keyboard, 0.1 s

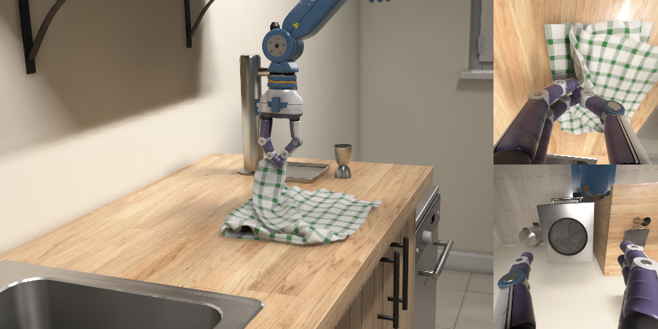R 375 6 1960, 0 100 0, -41 0 -91, 126, tips 0 -75 146, 12 74 147, -12 74 147. L 56 329 1409, -6 100 -5, 93 4 -36, 0, tips 0 3 145, 12 -5 148, -12 3 144. Camera 1340, -1 23 97, 100 4 0

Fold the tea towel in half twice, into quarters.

L> d9 r2 s1 q6
